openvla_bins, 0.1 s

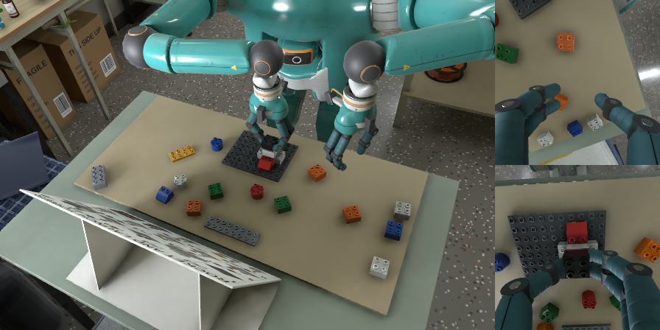R 55 -60 996, 8 66 74, 89 30 -35, 23, tips 0 -21 145, 12 20 146, -12 19 146. L 221 -22 875, 8 66 75, 84 -45 31, 44, tips 0 31 146, 12 -30 147, -12 -30 147. Base. Camera 784, -8 -66 -75

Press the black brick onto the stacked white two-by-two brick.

129 128 128 128 128 128 17 128 128 128 128 128 128 128 128 128 128 128 128 128 128 128 89 128 128 128 128 128 128 128 128 128 128 128 128
